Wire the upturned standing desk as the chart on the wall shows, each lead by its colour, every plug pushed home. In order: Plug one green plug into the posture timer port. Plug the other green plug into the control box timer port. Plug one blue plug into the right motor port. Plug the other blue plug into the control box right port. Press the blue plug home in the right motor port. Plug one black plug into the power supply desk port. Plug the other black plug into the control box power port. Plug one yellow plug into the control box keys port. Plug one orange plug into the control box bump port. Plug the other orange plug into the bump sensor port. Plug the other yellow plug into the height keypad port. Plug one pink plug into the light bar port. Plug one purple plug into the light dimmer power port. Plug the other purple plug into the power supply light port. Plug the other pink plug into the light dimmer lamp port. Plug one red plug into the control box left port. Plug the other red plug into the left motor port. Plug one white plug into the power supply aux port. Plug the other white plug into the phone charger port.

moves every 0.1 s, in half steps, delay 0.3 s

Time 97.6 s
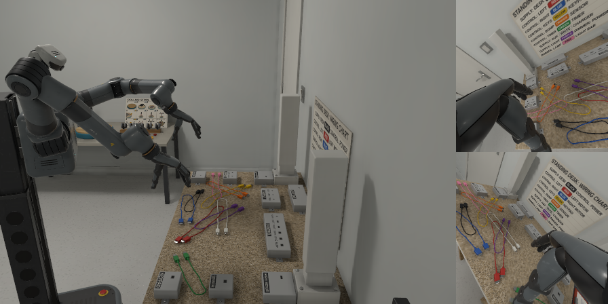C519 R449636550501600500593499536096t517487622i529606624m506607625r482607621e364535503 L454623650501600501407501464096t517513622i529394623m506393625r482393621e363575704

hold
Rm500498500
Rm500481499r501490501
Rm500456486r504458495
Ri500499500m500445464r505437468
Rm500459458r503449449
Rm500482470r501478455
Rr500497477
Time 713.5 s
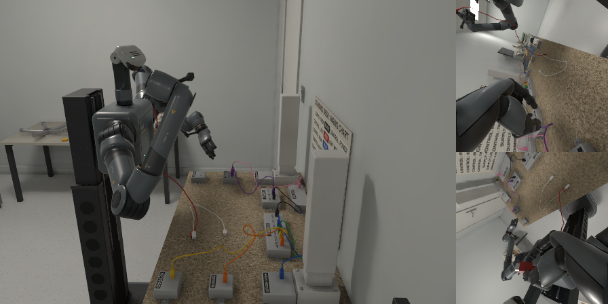C519 R453552552478476595509596526006t517529623i525560625m506545564r486543556e432621483 L480657679555582486498518598010t517472624i525435625m506456575r487460566e393563721

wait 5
R509496501
R518492502
R529488502
R537484503500502500500
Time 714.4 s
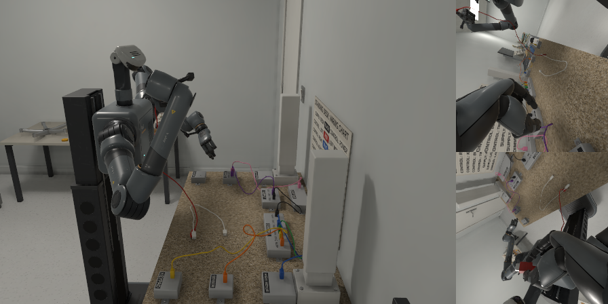C519 R453552552478476595509596526006t517529623i525560625m506545564r486543556e432621483 L480657679555582486498518598010t517472624i525435625m506456575r487460566e393563721

R546480504
R551476504500504500500
R551476504500506500500
R551478504500506500500t503511497i499487495
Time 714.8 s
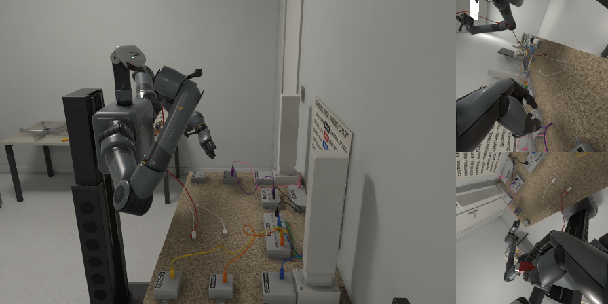C519 R460549552479476595509596526006t517529623i525560625m506545564r486543556e434617483 L480657679555582486498518598010t517472624i525435625m506456575r487460566e393563721

R552480506500506500500t503509498i499489496
R553480505502506499500
R553480503502508499500
R553482503500508500500
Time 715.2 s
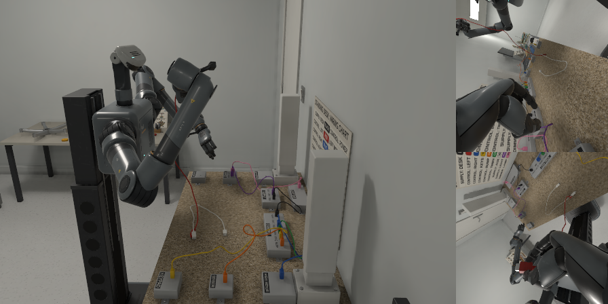C519 R471544553481477595510596525006t517529623i525559625m506545564r486543556e438610483 L480657679555582486498518598010t517472624i525435625m506456575r487460566e393563721

R553482503500508500500t502512497i499488495
R553482503500508500500t503514497i499486495
R553482503500508500500t502512497i499488495
R551482504501508502500t503511497i499489496
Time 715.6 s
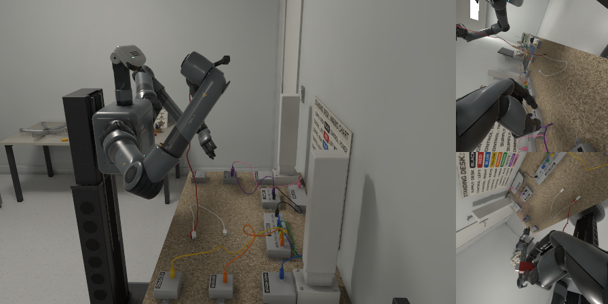C519 R483540554486477596511596525007t517529623i525559625m506545564r486543556e443603484 L480657679555582486498518598010t517472624i525435625m506456575r487460566e393563721

R550486502501508502500t503509498i499490497
R548488501500508500500
R543490501
R539492502502504499500i499489496
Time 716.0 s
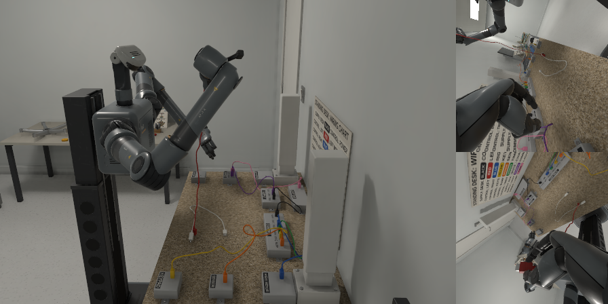C519 R495536554491477597512596524006t516529623i525559625m506545564r486543556e448598486 L480657679555582486498518598010t517472624i525435625m506456575r487460566e393563721

R531494503502504499500
R525496503
R518498502
R513498499
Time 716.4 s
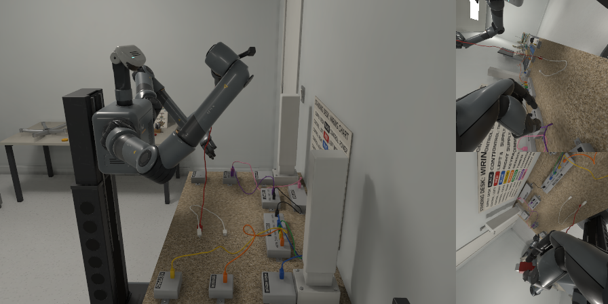C519 R503535554493476597513596524007t517529624i525559625m506545564r486543556e452594488 L480657679555582486498518598010t517472624i525435625m506456575r487460566e393563721

R506498500
hold
R500500500
hold
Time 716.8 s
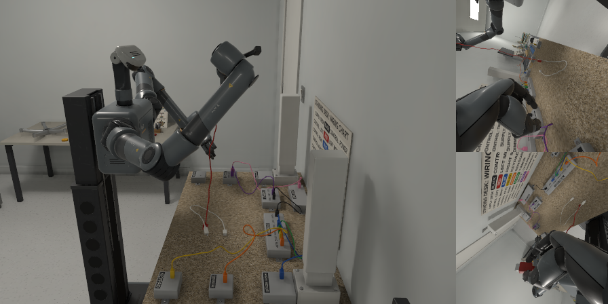C519 R508534554495476597514596524007t517529624i525559625m506545564r486543556e454592490 L480657679555582486498518598010t517472624i525435625m506456575r487460566e393563721

hold
hold
hold
hold
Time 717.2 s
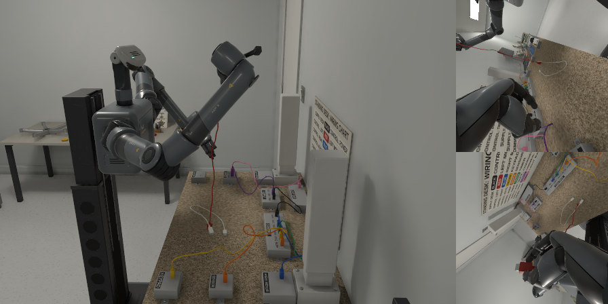C519 R508534554495476597514596524007t517529624i525559625m506545564r486543556e454592490 L480657679555582486498518598010t517472624i525435625m506456575r487460566e393563721

hold
hold
hold
hold
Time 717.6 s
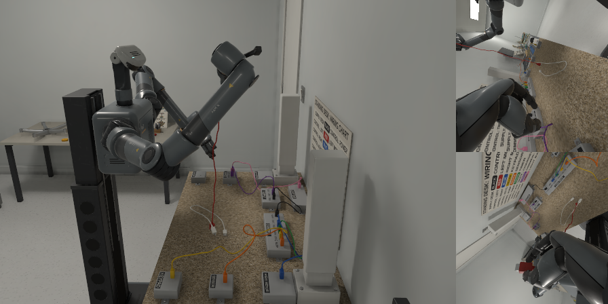C519 R508534554495476597514596524007t517529624i525559625m506545564r486543556e454592490 L480657679555582486498518598010t517472624i525435625m506456575r487460566e393563721

hold
hold
hold
hold
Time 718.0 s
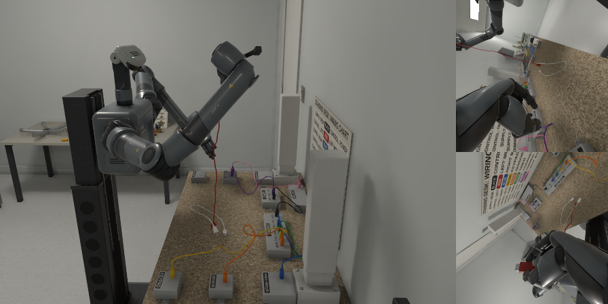C519 R508534554495476597514596524007t517529624i525559625m506545564r486543556e454592490 L480657679555582486498518598010t517472624i525435625m506456575r487460566e393563721

hold
hold
hold
hold
